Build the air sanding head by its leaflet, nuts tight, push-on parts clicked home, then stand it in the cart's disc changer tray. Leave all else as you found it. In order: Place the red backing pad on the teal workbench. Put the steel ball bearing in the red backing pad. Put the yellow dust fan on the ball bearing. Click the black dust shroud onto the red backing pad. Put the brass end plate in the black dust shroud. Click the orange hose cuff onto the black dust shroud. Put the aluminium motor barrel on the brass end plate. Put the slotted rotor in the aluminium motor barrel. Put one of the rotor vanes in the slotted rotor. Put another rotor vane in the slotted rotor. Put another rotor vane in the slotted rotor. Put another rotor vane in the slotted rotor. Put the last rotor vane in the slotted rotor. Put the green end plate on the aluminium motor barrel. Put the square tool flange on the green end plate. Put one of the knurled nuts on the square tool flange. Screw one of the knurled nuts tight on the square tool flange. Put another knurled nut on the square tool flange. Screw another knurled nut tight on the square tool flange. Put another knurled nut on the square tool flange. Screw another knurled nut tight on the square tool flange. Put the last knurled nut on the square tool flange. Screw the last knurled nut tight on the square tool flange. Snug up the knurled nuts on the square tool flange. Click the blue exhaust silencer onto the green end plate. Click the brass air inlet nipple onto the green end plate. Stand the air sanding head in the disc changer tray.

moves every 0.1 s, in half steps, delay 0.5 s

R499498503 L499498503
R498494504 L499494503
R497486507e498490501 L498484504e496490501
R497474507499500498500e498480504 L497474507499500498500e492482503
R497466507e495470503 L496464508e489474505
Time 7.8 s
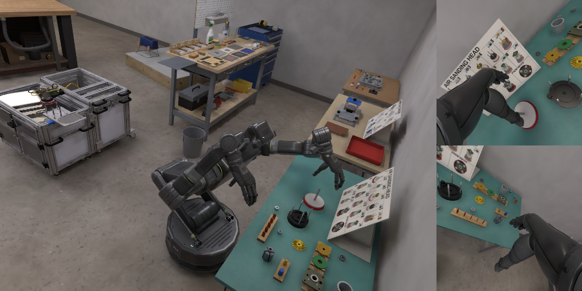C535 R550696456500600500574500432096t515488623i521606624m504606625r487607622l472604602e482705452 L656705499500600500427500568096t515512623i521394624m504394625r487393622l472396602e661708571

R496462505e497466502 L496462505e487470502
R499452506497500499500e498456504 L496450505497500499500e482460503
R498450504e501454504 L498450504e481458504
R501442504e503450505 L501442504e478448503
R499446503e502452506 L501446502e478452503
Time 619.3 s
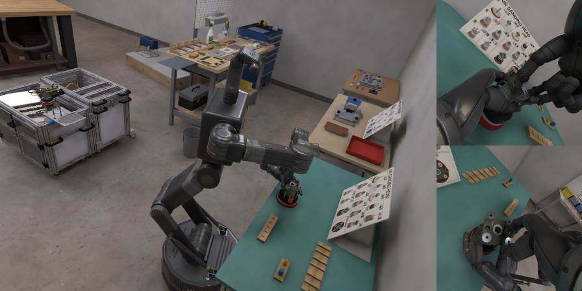C535 R620724520500600500462500408029t515525624i524568626m507569626r490540566l478539560e604661475 L625737514495508400400500505058t518485628i526410628m503413631r487382618l469391599e543731613

R474518375500488500500e470424411
R475520376500488500500e465452407
R474524375499490503500e460482401
R474526372498490501500
R473526370500488500500
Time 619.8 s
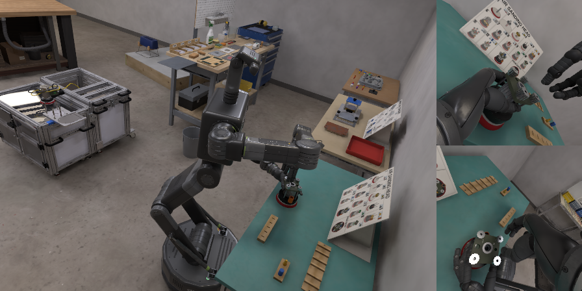C535 R617714506501600500466500406032t515523624i524570626m507571626r490540566l478539560e603648464 L625737514495508400400500505058t518485628i526410628m503413631r487382618l469391599e543731613

R472526371500488500500
R472524371498488501500e424516397
R473524370498488501500e416512407
R475526369497488499500e409510415
R477526375499488498500e396528416
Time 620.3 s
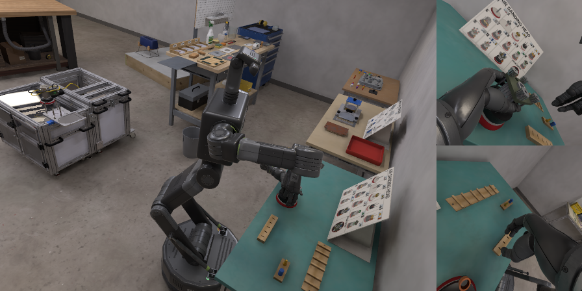C535 R611721473501600501476501403032t515523624i524570626m507571626r490540566l478539560e593637438 L625737514495508400400500505058t518485628i526410628m503413631r487382618l469391599e543731613

R478526377500490500500e381552417
R477528375500490500500e379558431
R477526382497490499500e385550453
R479526396497490499500e397548467
R485526425497492499500
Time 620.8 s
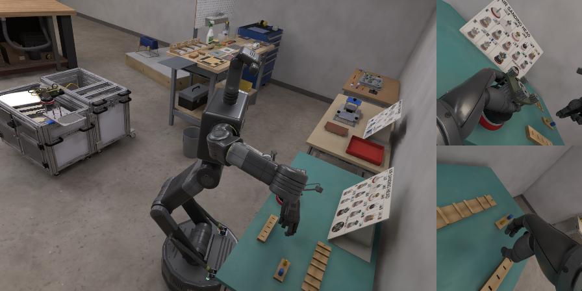C535 R604728439500600501488501401032t515523624i524570626m507571626r490540566l478539560e572639411 L625737514495508400400500505058t518485628i526410628m503413631r487382618l469391599e543731613

R493522454
R499512481
R501504494499500498500
hold
hold
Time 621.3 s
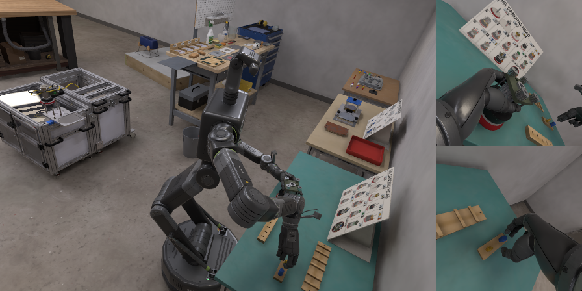C535 R597736408499600501497501400032t515523624i524570626m507571626r490540566l478539560e542653395 L625737514495508400400500505058t518485628i526410628m503413631r487382618l469391599e543731613

hold
hold
R502498503
R503498505
hold
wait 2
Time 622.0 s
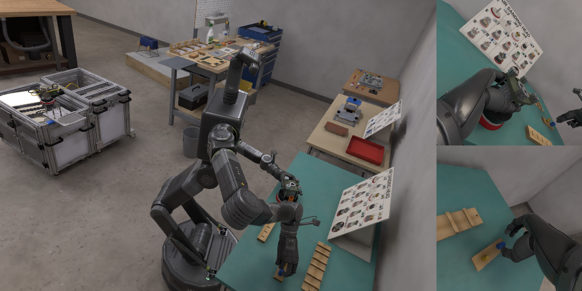C535 R597738404500600500498500400032t515523624i524570626m507571626r490540566l478539560e537655394 L625737514495508400400500505058t518485628i526410628m503413631r487382618l469391599e543731613

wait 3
R495510503
R491522504
R493530505
R497532502
R498528501
R498520501
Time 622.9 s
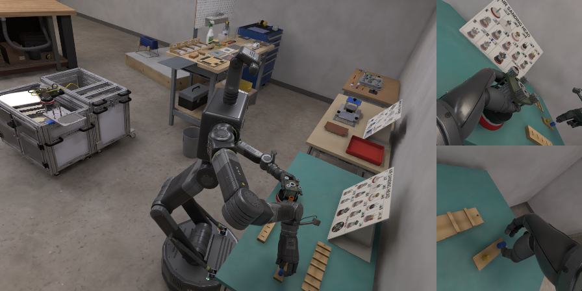C535 R597738405500600500498500400032t515523624i524570626m507571626r490540566l478539560e538655394 L625737514495508400400500505058t518485628i526410628m503413631r487382618l469391599e543731613

R501508502
R501502502
hold
hold
hold
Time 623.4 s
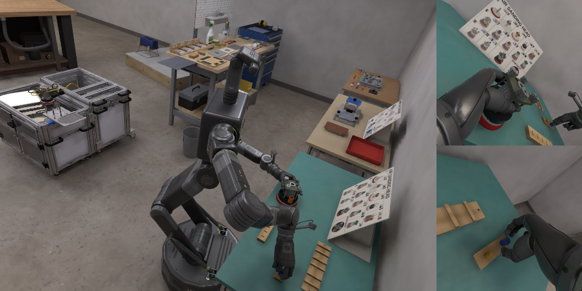C535 R596746405500600500498500400032t515523624i524570626m507571626r490540566l478539560e540657395 L625737514495508400400500505058t518485628i526410628m503413631r487382618l469391599e543731613

hold
Rt500506500i500493499m500494499
Rt500511500i500488499m500488499
Rt501505499i499497499m499497499
Rt502516495i499492498m499493497r500501498l501500498
Rt500502500i500497500m500497500r499500500l501500500
Rt500499501i500498501m500498501r500500501
Rt499500501i500497500m500498501
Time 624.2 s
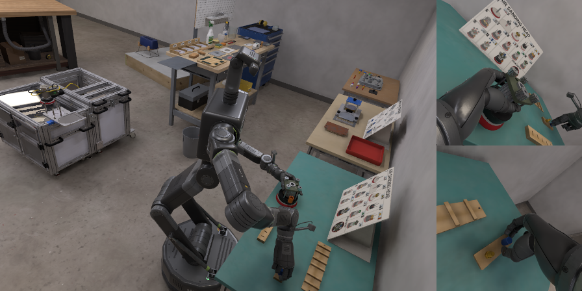C535 R596747405500600500498500400026t515526624i524566625m507567625r490540566l478539560e540658395 L625737514495508400400500505058t518485628i526410628m503413631r487382618l469391599e543731613

Rt500503500i500499500m500499500
Rt502518494i498491497m500492497r500501498l501500498
Rt500502500i500498500m500498500r499500500l501500500
Rt501509498i499496499m500496499r499500500l501500499
Rt502520493i498490497m499491496r500501498l501500498
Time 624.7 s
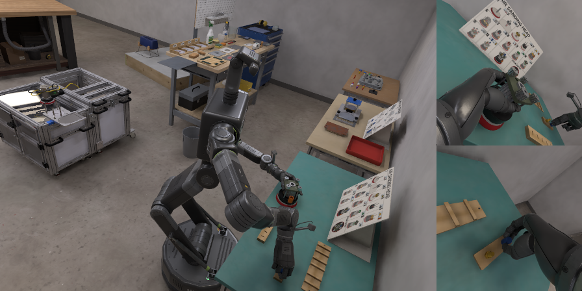C535 R596747405500600500498500400014t515532624i524560625m506561625r490540566l478539560e540657395 L625737514495508400400500505058t518485628i526410628m503413631r487382618l469391599e543731613

Rt500504499i500498499m500498499r500501500l501500500
Rt501513496i499493498m500493498r500501499l501500499
Rt500501500i500499500m500498500r500500502l501500501
Rt500507498i499496499m500497499r499500500
R500496500t501515495i498492497m500493497r500501498l501500498
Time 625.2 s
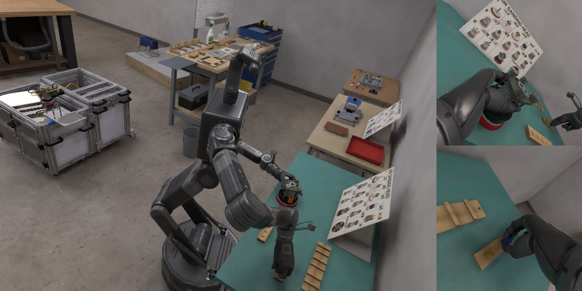C535 R596747405500600500498500400012t515533624i524559626m506561625r490540565l478539559e540657395 L625737514495508400400500505058t518485628i526410628m503413631r487382618l469391599e543731613

R500482500t500502500i500499500m500498500r500500501l501500501
R501462502t501506499i499497499m500497499r500500501l501500500
R506436513500496500500t501512497i499494498m500494497r499501498l501500499
R513416533500488500500t501515496i499493498m500492497r500500497
R525422571500472500500t501512496i499494498m500494497r500500497l501500497e519472504
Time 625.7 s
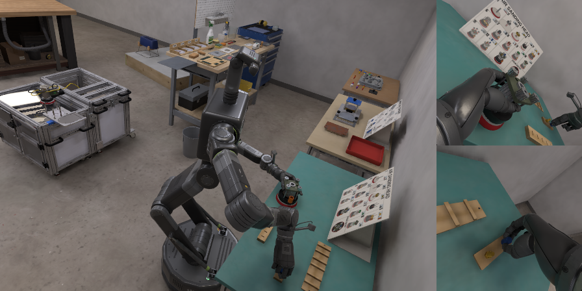C535 R596747405500600500498500400012t515533624i524559626m506560626r490540565l478539559e540657395 L625737514495508400400500505058t518485628i526410628m503413631r487382618l469391599e543731613

R536440609501456502500t501510497i499495499m500494498r500500497l501500498
R544456630499448503500t501508498i499496499m500495498l501501498
R546466633498446501500t501507498r500500497l501501498
R545472632500446500500i499497498m499496498r499501498l501501498
R541474630502448499500t500506499i499497499m499497499e590480545
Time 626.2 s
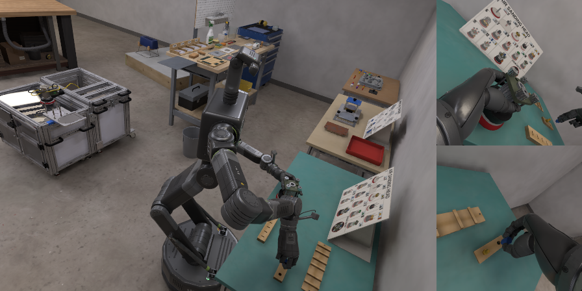C535 R598733410501600500504500400011t515534625i524559626m507560626r490540563l478540557e537654394 L625737514495508400400500505058t518485628i526410628m503413631r487382618l469391599e543731613

R541472630503448501500l501500500e590474552
R546468629500446500500t501509498i499496499m500496499
R548466630500446500500t501508498r500501500l501500500
R547470631503446501500t501507498
R547468631503446501500t501506498i499497499m500497499l501499500
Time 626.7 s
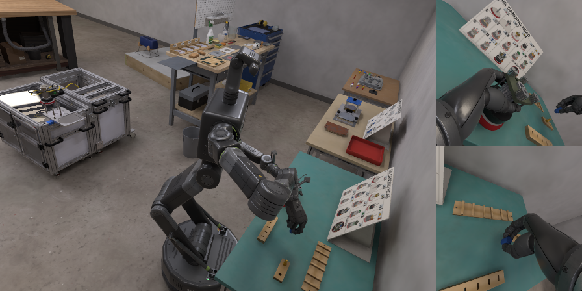C535 R609723443500600500549500413012t515533625i524559625m506560625r490540560l478541554e556649400 L625737514495508400400500505058t518485628i526410628m503413631r487382618l469391599e543731613

R546468629502446499500t500505499r500501501l501499501
R543470628502448499500i499498499r499500502l501499502e553476573
R539478624502450499500t500504499r499500503
R535504607502456499500m500498499
R527534581502466499500r500500502l501500501
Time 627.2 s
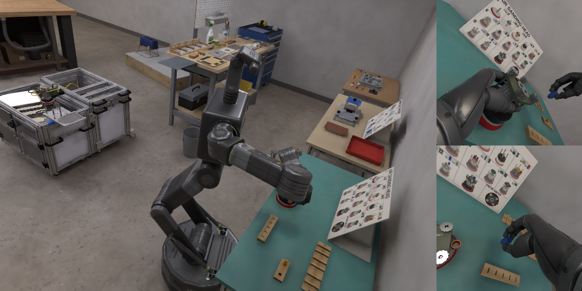C535 R621715478499600500585501447012t515533625i524559626m506560626r490541560l478541554e579643416 L625737514495508400400500505058t518485628i526410628m503413631r487382618l469391599e543731613

R515548543502482499500
R505542511t501507498i500497499m500497498
R499524496t501508498i500496499m500496498r500500499l501500499
Rt501509498r500501498l501501498
Rt501510497i499495499m500495498r500500497
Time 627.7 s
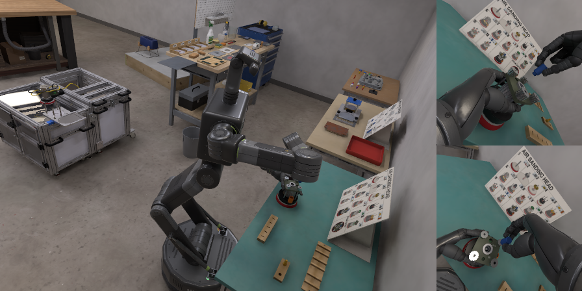C535 R631712510499600500599501488013t515532625i524560625m506560626r490540562l478540557e593640436 L625737514495508400400500505058t518485628i526410628m503413631r487382618l469391599e543731613

Rt501510497r500500497l501501498
Rr500500497l501501498
Rt501508498i499496499m500496499l501501498
R498500497r499501499l501500499
Rt500507498
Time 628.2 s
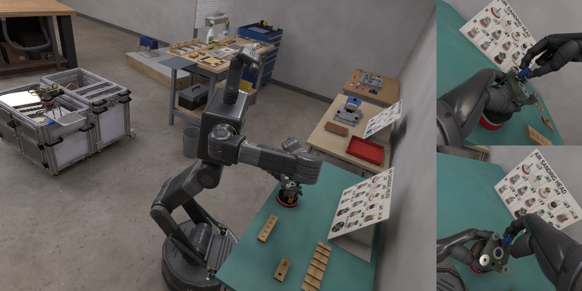C535 R632719513500600500600500493012t515533625i525559626m506560625r490541562l478540556e596645440 L625737514495508400400500505058t518485628i526410628m503413631r487382618l469391599e543731613

R498500497
Rt500506499i499497499m500497499r500501501l501499501
Rt500505499r500500502
Rr500500502l501499502
Rt500504499r500500502
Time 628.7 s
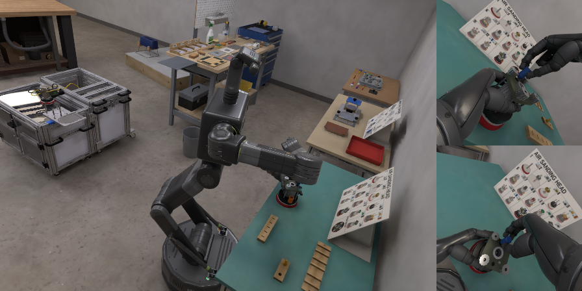C535 R632719513500600500600500493012t515533625i525560626m506560626r490541559l477541553e596645440 L625737514495508400400500505058t518485628i526410628m503413631r487382618l469391599e543731613

Ri499498499m500498499r500500502l502500502
Rr500500502
Rr499500502
Rl501500501
Rt501506498i500497499m500497499l501500500
Rr500500499l501500499
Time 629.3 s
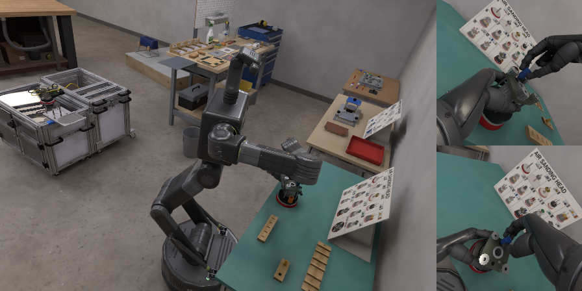C535 R632720513500600500600500493012t515533625i524560626m506560626r490541561l477540556e596645440 L625737514495508400400500505058t518485628i526410628m503413631r487382618l469391599e543731613

Rt501507498i499496499m500496499
R501502497t501510498i499495499m500495498r500501498l501500498
R499506496t501512497i499494499m500494498r500500497l501501498
R499508496t501511497l501501498
R499508498t501509497i499495498m500496498r500500497l501501498
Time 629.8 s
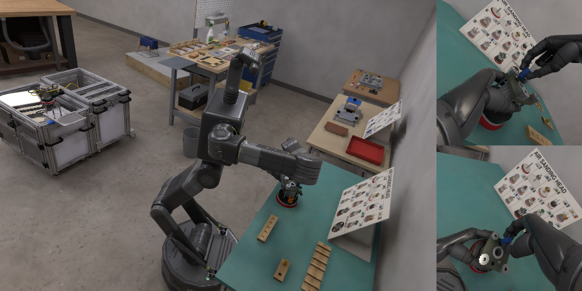C535 R632720513500600500600500493012t515533625i524560626m506560626r490541563l478540558e596645440 L625737514495508400400500505058t518485628i526410628m503413631r487382618l469391599e543731613

R500506500t500507498i499496498r500501498l501501498
R498506501t500506499i499497499m500497499r499501499l501500499
Rt500507498r499501501l501499501
Rt501509498i499496499m500496499
Rt501508498i499496499m500497499l501500500
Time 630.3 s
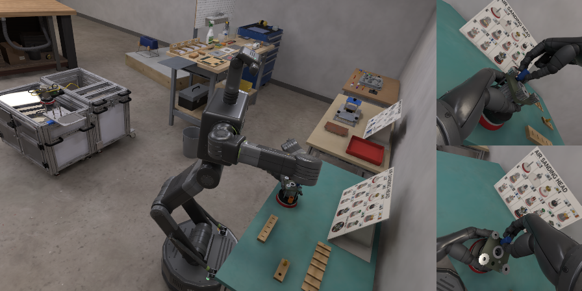C535 R632721512500600500600500493011t515533625i525559626m506559626r490541560l478540555e596646439 L625737514495508400400500505058t518485628i526410628m503413631r487382618l469391599e543731613

Rt500507499l501500500
Rt500505499i499497499r500500501
Rm500498499r500500502l502499501
Ri499498499l502499502
Rt500505498r500500503
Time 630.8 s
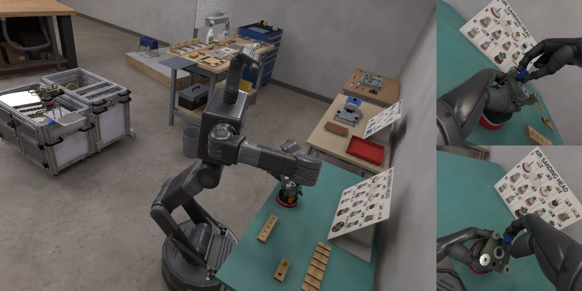C535 R632722512500600500600500493012t515533625i524560626m507559626r490541560l477540555e596647440 L625737514495508400400500505058t518485628i526410628m503413631r487382618l469391599e543731613

Rt500504499
Rt500505499l501500501
R499500498t501508498i499496499m499497499
R499496498t501511497i499495498m499496498r500500498l501501498
R499488498t501510498i499495499
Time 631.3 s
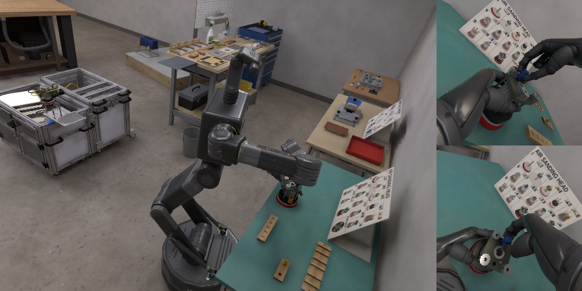C535 R632722512500600500600500493012t515532625i524560626m507559625r490541561l478539556e596647440 L625737514495508400400500505058t518485628i526410628m503413631r487382618l469391599e543731613

R500484500m500496499r500500497
Rr499501498l501501498
Rt501508498r499501498
R499498498t501507498i499496499m500497499
Rt500506498r500500501l501499500
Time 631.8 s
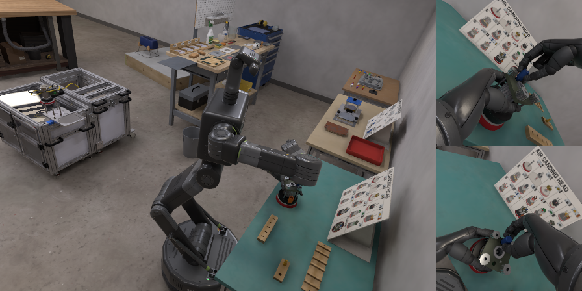C535 R632722512500600500600500493012t515533625i524560625m506559625r490541562l478540556e596647440 L625737514495508400400500505058t518485628i526410628m503413631r487382618l469391599e543731613

Rt500505499i500497499m500498499l501499501
Rt500504499r500500503l501499502
Rr500500503
Rl501500502
Rr500499502
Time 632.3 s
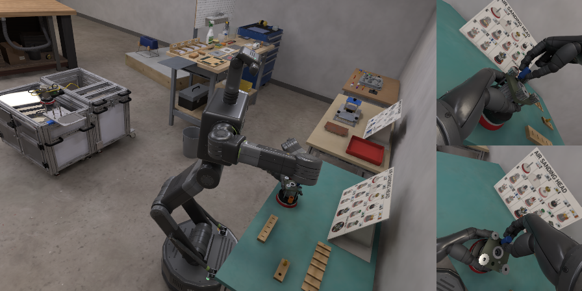C535 R632720512500600500600500493012t515533625i524560626m506559626r490542559l477541554e596646439 L625737514495508400400500505058t518485628i526410628m503413631r487382618l469391599e543731613

hold
Rr500499502l501500501
R499500498502500499500
R498504497508500494500t500504499
R497508495510500493500
R498508497
R499506498
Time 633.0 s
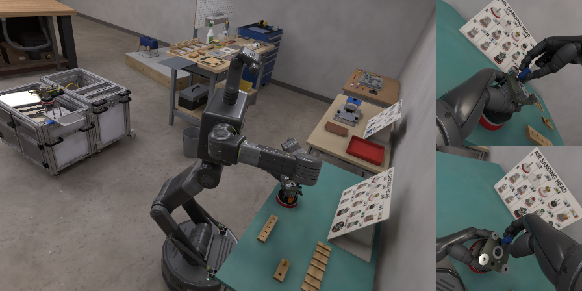C535 R632720512500600500600500493012t515532625i524560626m506559626r491541563l478540557e596646439 L625737514495508400400500505058t518485628i526410628m503413631r487382618l469391599e543731613

R500506500
R500506500
hold
hold
R499498498
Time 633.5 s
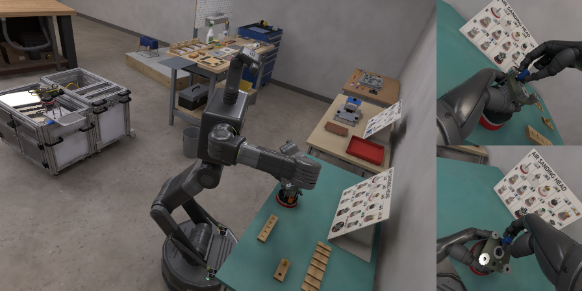C535 R632722512503600505600497493012t515532625i524560626m506559626r491540564l478539558e595648437 L625737514495508400400500505058t518485628i526410628m503413631r487382618l469391599e543731613

Rm500499500
hold
hold
Ri499498499
hold
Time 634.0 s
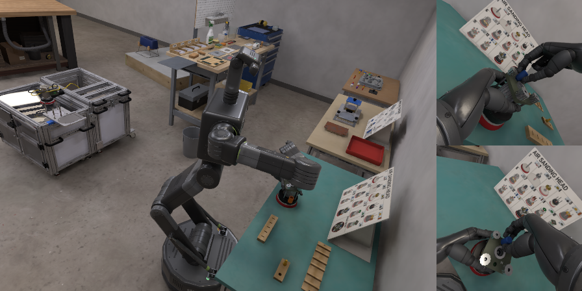C535 R632723512503600505600497493013t514532625i524559626m506559626r491540565l478539558e595649437 L625737514495508400400500505058t518485628i526410628m503413631r487382618l469391599e543731613

hold
R499504498
R497508499
R499510498
R499512498
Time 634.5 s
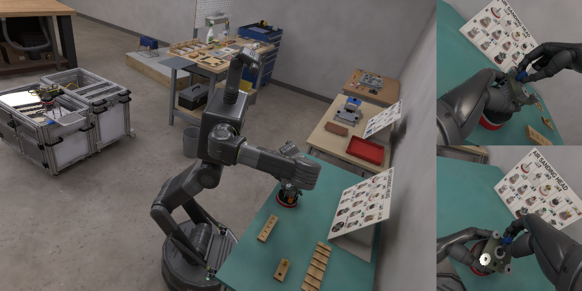C535 R632723512503600505600497493013t514532625i524560626m506559626r491540565l478539558e595649437 L625737514495508400400500505058t518485628i526410628m503413631r487382618l469391599e543731613

R499510496500500500500
R499510496t501505499
Rm500498499
Rt501506499r499501499
Rl501500499
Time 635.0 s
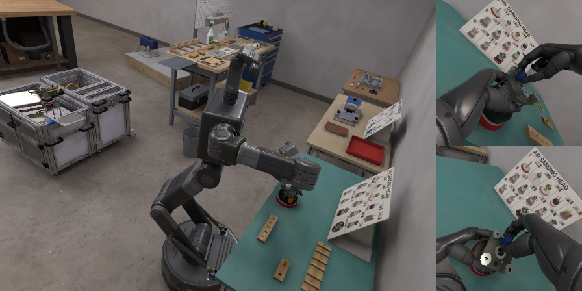C535 R632724512503600505600497493012t514532625i524560625m506559626r491540565l478539558e595650437 L625737514495508400400500505058t518485628i526410628m503413631r487382618l469391599e543731613

R499504496
R501500497
R501494497t501505499
R499488498
Rt500504498
Rm500499499l501500500
Rt500504499
Rt500506499i499496499m500498499
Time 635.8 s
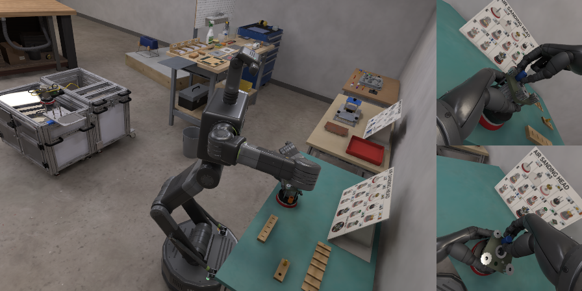C535 R632724512503600505600498493012t515533625i524560626m506559626r490540564l478540558e595650437 L625737514495508400400500505058t518485628i526410628m503413631r487382618l469391599e543731613

Rt501511497i499494498m500496498r500500499l501500499
Rt501514496i499492498m500494498r500500497l501501498
Rt501513496i499493498m500495498
Rt501511497i499494498r500500497l501501498
Rt501510498m500497499r500500497l501501498
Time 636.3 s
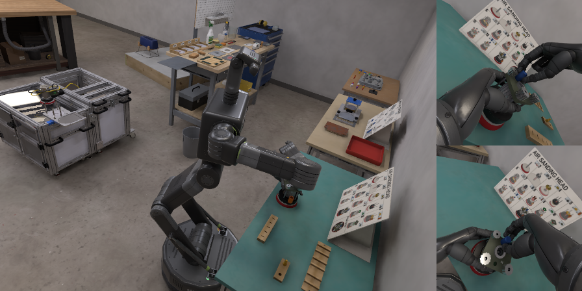C535 R632723512503600505600497493013t515532625i524561626m506559625r490540564l478540558e595649437 L625737514495508400400500505058t518485628i526410628m503413631r487382618l469391599e543731613

Rt501508498i499495499l501501498
Ri499496499m500498499r500501498l501500498
Rt501507498l501499500
Rt501504498i499499499m500501499r500501501l501499501
Rt500498499i499503499m500505500r499500505l501499504
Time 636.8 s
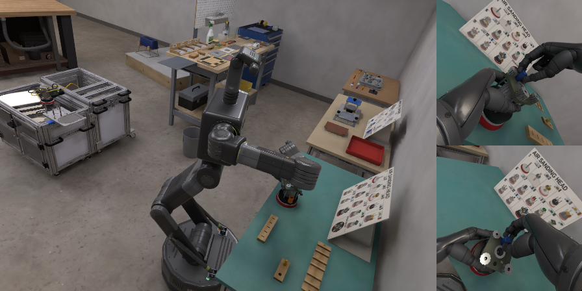C535 R632723512503600505600497493011t515533625i525560626m506558625r490541561l478541555e595649437 L625737514495508400400500505058t518485628i526410628m503413631r487382618l469391599e543731613

Rt500494499i499506499m500508500r499499506l501499505
Rt500494500i499506500m500508501r500500506l501499504
hold
Ri500502500r500500502l501500501
hold
hold
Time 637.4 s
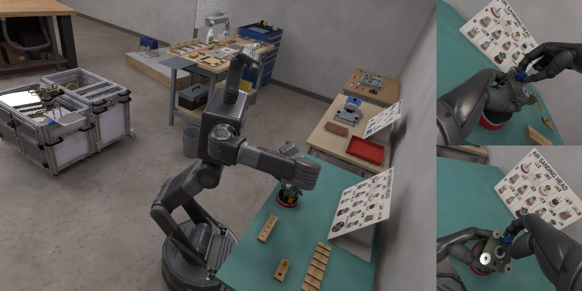C535 R632723512503600505600497493015t515532624i524562625m506561625r490541562l478540556e595649437 L625737514495508400400500505058t518485628i526410628m503413631r487382618l469391599e543731613

hold
R499478498
R499458496
R495440482500508500500
R487438463500518500500
R475466429498532501500
R468502398498548501500
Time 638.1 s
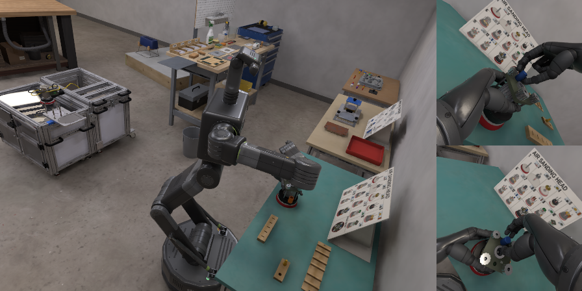C535 R632722512503600505600497493026t514526624i523567625m506568626r490540566l478539560e595649437 L625737514495508400400500505058t518485628i526410628m503413631r487382618l469391599e543731613

R461524381499556503500e461510444
R459532378498556504500e458514444
R460536379497556502500e456520443
R461538381497556502500e452524445
R463538380498556504500e445524446
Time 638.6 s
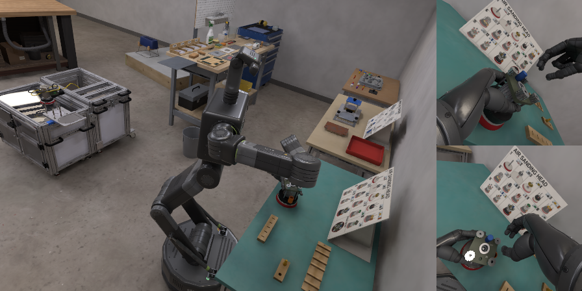C535 R628711501504600504597497476027t515526624i524568625m506568626r490540566l478539560e590641431 L625737514495508400400500505058t518485628i526410628m503413631r487382618l469391599e543731613

R462536378499556503500
R462536378499556503500
R463536380498556504500
R464536381498556504500
R464534384499554503500
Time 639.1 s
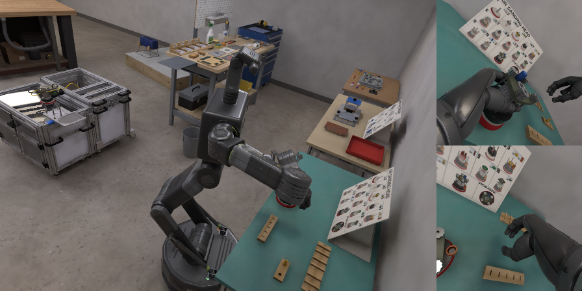C535 R619720469503600501573498431027t515526624i524568625m506568626r490540566l478539560e579646416 L625737514495508400400500505058t518485628i526410628m503413631r487382618l469391599e543731613

R464534389499552503500
R470530404498546501500e451510478
R478528433498532501500e469506487
R489526459500520500500e488508496
R495516482e493504497
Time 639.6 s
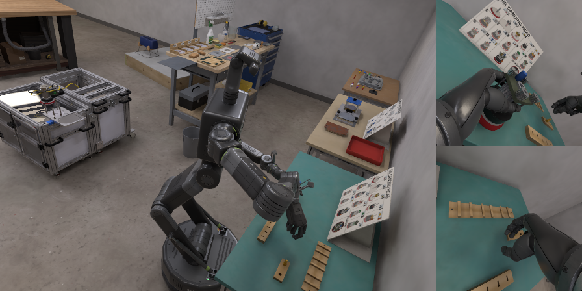C535 R609730437501600500529500404027t515526624i524568625m506568626r490540566l478539560e561652403 L625737514495508400400500505058t518485628i526410628m503413631r487382618l469391599e543731613

R499504496
hold
R501498502
hold
hold
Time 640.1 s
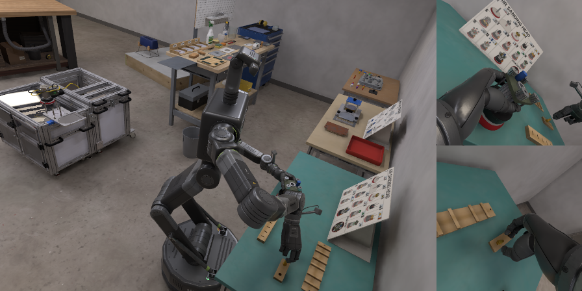C535 R603738417500600501498501400027t515526624i524568625m506568626r490540566l478539560e549655397 L625737514495508400400500505058t518485628i526410628m503413631r487382618l469391599e543731613

R499498503
R501498504
hold
hold
hold
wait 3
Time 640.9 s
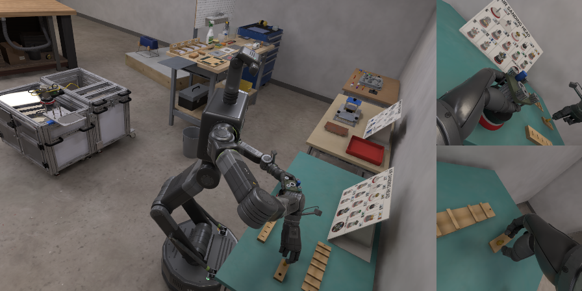C535 R603738418500600500498500400027t515526624i524568625m506568626r490540566l478539560e549655397 L625737514495508400400500505058t518485628i526410628m503413631r487382618l469391599e543731613

R499510498
R496522498498502501500
R497532499
R501534502
R501530502
R500520500
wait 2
R499498503
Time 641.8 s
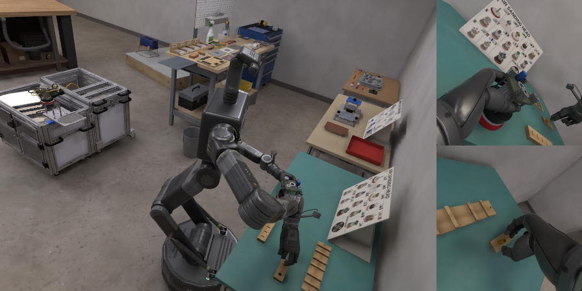C535 R602742417500600500497500400027t515526624i524568625m506568626r490540566l478539560e551657398 L625737514495508400400500505058t518485628i526410628m503413631r487382618l469391599e543731613

hold
Rt500503500i500498500m500496500
R500498500t500505500i500496500m500494500
Rt500505500
Rt500505500i500496500m500494499
Rt500504500i500496500m500494499
